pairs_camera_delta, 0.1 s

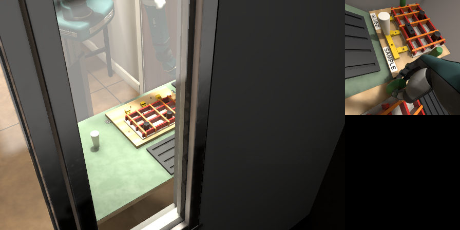R 56 -98 1920, -7 75 66, 94 27 -20, 24, tips 15 25 124, 24 64 126, 7 64 125. Base. Camera 1257, 1 -75 -66

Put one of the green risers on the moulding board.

position x=+0 y=+0 z=+0 rotation rx=+0.1 ry=+0.5 rz=+0.2 grip=-15 thumb thumb_x=+3 thumb_y=+22 thumb_z=-6 index index_x=-3 index_y=-13 index_z=-4 middle middle_x=+0 middle_y=-7 middle_z=-3 | base forward=+0 left=+0 turn_left=+0.0
